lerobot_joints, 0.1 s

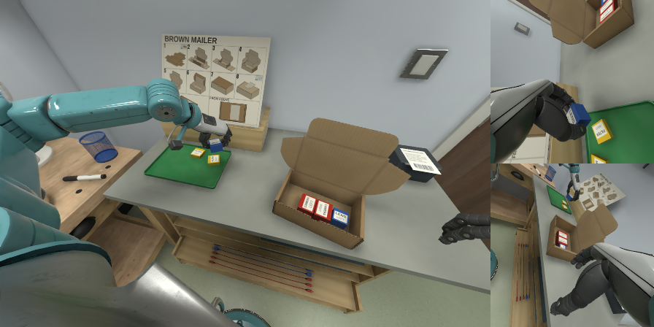R joints 84 80 -62 124 105 -66 -18, 410 -270 1034, 1 0 -100, 50 86 0, 85, tips 15 -3 124, 21 97 125, 4 97 125. L joints 103 80 -93 124 68 -55 1, 490 339 997, 24 29 -93, -75 66 1, 35, tips 15 -21 124, 21 -71 125, 4 -72 125. Torso joints 277. Base. Head 29 44. Camera 152 40 1335, 63 35 -70, 48 -88 0
{"right_j1.pos": 83.6, "right_j2.pos": 80.2, "right_j3.pos": -62.4, "right_j4.pos": 123.7, "right_j5.pos": 105.4, "right_j6.pos": -66.2, "right_j7.pos": -17.7, "right_grip.pos": 88, "right_thumb_x.pos": 15.2, "right_thumb_y.pos": -3.1, "right_thumb_z.pos": 124.4, "right_index_x.pos": 21.2, "right_index_y.pos": 96.6, "right_index_z.pos": 125.3, "right_middle_x.pos": 4.3, "right_middle_y.pos": 96.9, "right_middle_z.pos": 125.4, "left_j1.pos": 103.1, "left_j2.pos": 80.3, "left_j3.pos": -92.8, "left_j4.pos": 123.9, "left_j5.pos": 68.5, "left_j6.pos": -55.3, "left_j7.pos": 1.5, "left_grip.pos": 37, "left_thumb_x.pos": 15.5, "left_thumb_y.pos": -21.4, "left_thumb_z.pos": 124.1, "left_index_x.pos": 20.8, "left_index_y.pos": -71.3, "left_index_z.pos": 125.1, "left_middle_x.pos": 3.9, "left_middle_y.pos": -71.8, "left_middle_z.pos": 125.0, "t1.pos": 276.6, "forward.pos": 0.0, "left.pos": 0.0, "turn_left.pos": 0.0, "pan.pos": 28.8, "tilt.pos": 44.2}

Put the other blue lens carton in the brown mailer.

{"right_j1.pos": 83.5, "right_j2.pos": 80.2, "right_j3.pos": -62.5, "right_j4.pos": 123.6, "right_j5.pos": 105.5, "right_j6.pos": -66.1, "right_j7.pos": -17.8, "right_grip.pos": 88, "right_thumb_x.pos": 15.4, "right_thumb_y.pos": -3.2, "right_thumb_z.pos": 124.4, "right_index_x.pos": 21.2, "right_index_y.pos": 96.6, "right_index_z.pos": 125.3, "right_middle_x.pos": 4.3, "right_middle_y.pos": 97.0, "right_middle_z.pos": 125.5, "left_j1.pos": 102.3, "left_j2.pos": 67.2, "left_j3.pos": -92.0, "left_j4.pos": 131.1, "left_j5.pos": 53.5, "left_j6.pos": -71.9, "left_j7.pos": 34.5, "left_grip.pos": 21, "left_thumb_x.pos": 16.5, "left_thumb_y.pos": -36.4, "left_thumb_z.pos": 121.0, "left_index_x.pos": 21.2, "left_index_y.pos": -61.8, "left_index_z.pos": 123.1, "left_middle_x.pos": 4.0, "left_middle_y.pos": -66.7, "left_middle_z.pos": 123.8, "t1.pos": 276.6, "forward.pos": -0.1, "left.pos": -0.1, "turn_left.pos": 0.0, "pan.pos": 28.7, "tilt.pos": 44.1}
